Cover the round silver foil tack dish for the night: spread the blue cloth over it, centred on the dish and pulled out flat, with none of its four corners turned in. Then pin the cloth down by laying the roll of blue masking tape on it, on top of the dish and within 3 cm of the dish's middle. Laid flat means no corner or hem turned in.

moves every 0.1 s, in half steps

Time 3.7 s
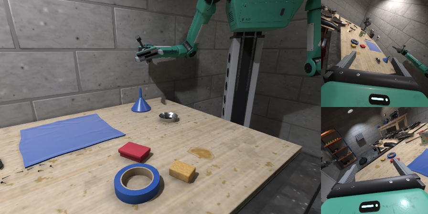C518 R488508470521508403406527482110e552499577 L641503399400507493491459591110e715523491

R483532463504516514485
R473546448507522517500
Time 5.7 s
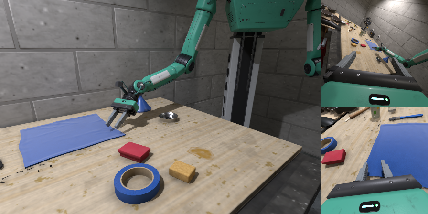C518 R450575411459554427413500549040e536519514 L641505399400507493491459591110e715523491

hold
hold
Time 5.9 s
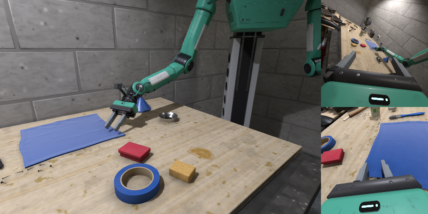C518 R450576410459555427413500549040e535519513 L641505399400507493491459591110e715523491

R501498502
R501500502
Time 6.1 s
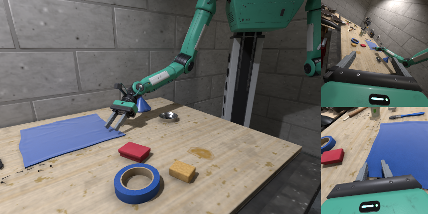C518 R450576410459555427413500549040e535519513 L641505399400507493491459591110e715523491

R504502502
R507504503
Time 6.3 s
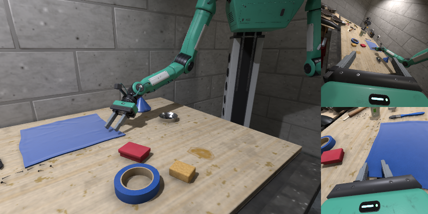C518 R450576410459555427413500549040e535519513 L641505399400507493491459591110e715523491

R507506503
R504508502
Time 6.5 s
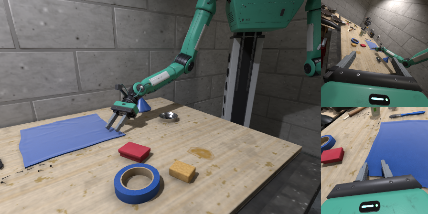C518 R450577410459555427413500549040e536519514 L641505399400507493491459591110e715523491

R501510502
R501510502
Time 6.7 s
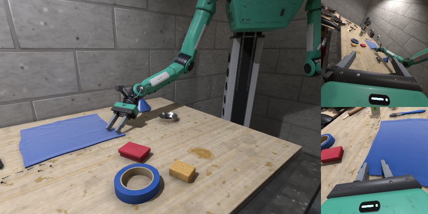C518 R451578411459555427413500549040e535519514 L641505399400507493491459591110e715523491

R501508502
R501510502
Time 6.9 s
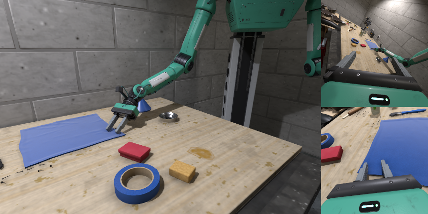C518 R450579410459555427413500549040e535519513 L641505399400507493491459591110e715523491

R501512502
R501498502
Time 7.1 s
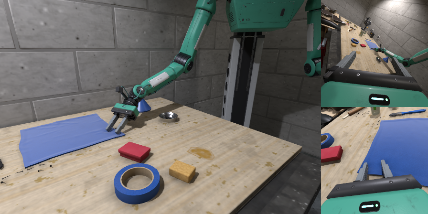C518 R450579410459554426413500549040e534519513 L641505399400507493491459591110e715523491

hold
hold
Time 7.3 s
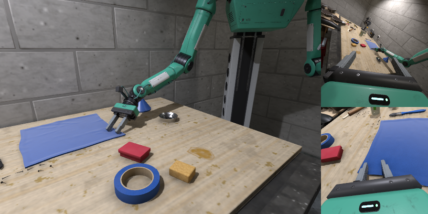C518 R450579411459554427413500549040e535519514 L641505399400507493491459591110e715523491

hold
hold
hold
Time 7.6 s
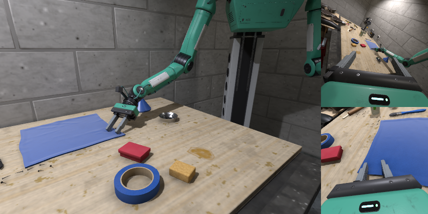C518 R450579411459555427413500549040e534519514 L641505399400507493491459591110e715523491

R504502499500500500490
R507504500500500500490
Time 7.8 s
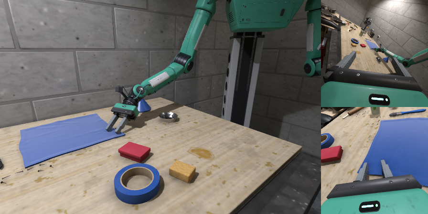C518 R450579410459554427413500549033e535519513 L641505399400507493491459591110e715523491

R510504501500500500490
R508504502500500500490
